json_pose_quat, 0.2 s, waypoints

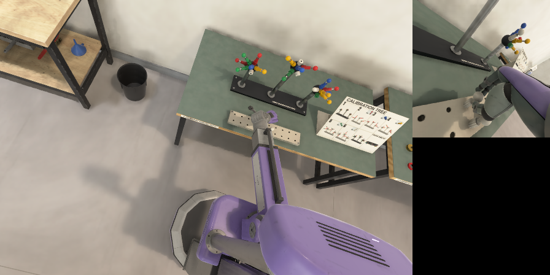R 688 24 798, 12 -20 -97, 74 -63 22, 20, tips 15 29 122, 24 64 123, 6 63 123, -9 31 78, -18 32 70. Base. Camera -45 424 1960, 38 -7 -92, 31 -93 20
{"arm": {"position": [0.688, 0.024, 0.798], "rotation": [0.114, 0.903, 0.414, 0.012], "gripper": 0.020, "thumb": [0.015, 0.029, 0.122], "index": [0.024, 0.064, 0.123], "middle": [0.006, 0.063, 0.123], "ring": [-0.009, 0.031, 0.078], "little": [-0.018, 0.032, 0.070]}, "base": [0.000, 0.000, 0.000]}

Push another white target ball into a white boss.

{"arm": {"position": [0.687, 0.025, 0.797], "gripper": 0.002, "thumb": [0.019, 0.059, 0.108], "index": [0.022, 0.051, 0.118], "middle": [0.005, 0.049, 0.116], "ring": [-0.009, 0.030, 0.074], "little": [-0.016, 0.031, 0.066]}}
